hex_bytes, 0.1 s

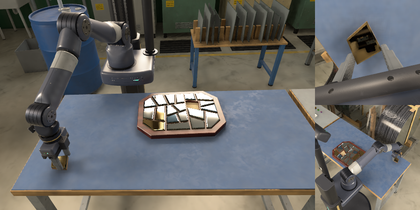R -387 679 539, 0 100 0, 10 0 100, 56. Base. Camera 722, -3 63 78, 100 5 0

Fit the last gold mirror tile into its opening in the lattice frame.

76487373B80380080C919800800800
